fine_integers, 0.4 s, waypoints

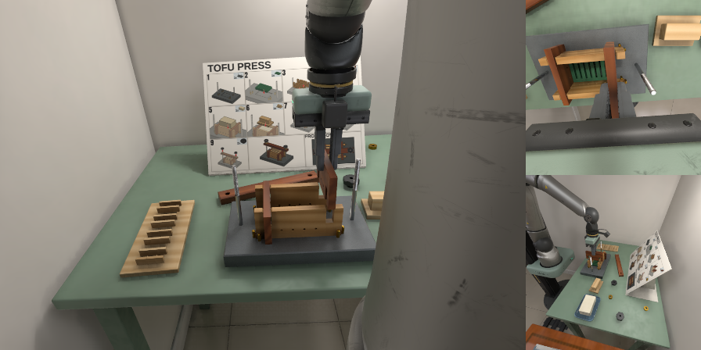R 423 -18 916, -1 0 -100, -1 -100 0, 11. Base. Camera -23 82 1156, 87 2 -50, -1 -100 -6
42262,-1785,91649,-31415,152,84,1085,0,0,0

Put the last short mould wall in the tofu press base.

41908,-1809,91211,-31394,294,-53,0,1,0,0
